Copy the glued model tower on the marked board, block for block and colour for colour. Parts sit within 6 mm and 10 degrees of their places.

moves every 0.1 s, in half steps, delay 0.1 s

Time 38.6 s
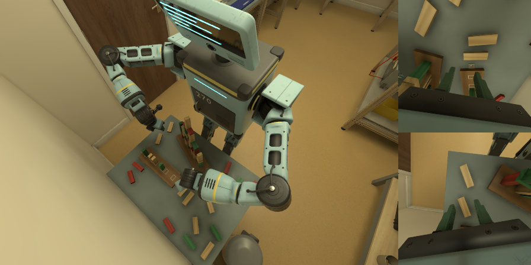C559 R430726390509597523594500465044e389640437 L476729310489598516415499447044e549644281

L605524419430528464500e497500502
L583530433437526472500e500540500
L559538451447520480500e496560500
L532540472466512488500e495560503
L511532488482506495500e500552504
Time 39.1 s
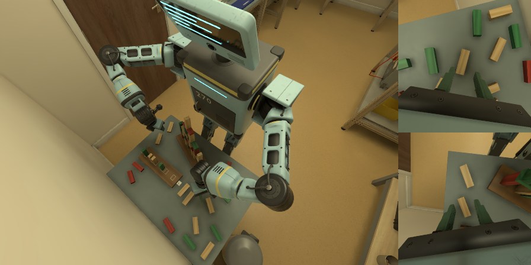C559 R431726390509597523594500465044e389640437 L502738291514589457405500468044e549650281

L502518496e500530504
L503510501e498514501
hold
hold
L500516500500502500500e504520502
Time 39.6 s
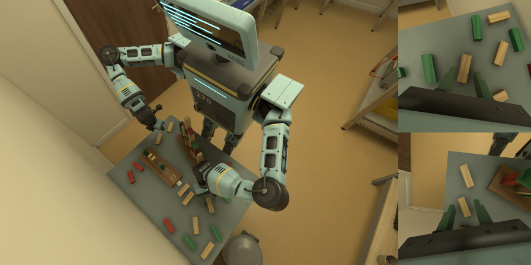C559 R431726390509597523594500465044e389640437 L502742290515587452405500470044e549654281

L502534499e509540506
L503536501e506536506
R500500500 L500524500500500500500
L500516500
L500510500
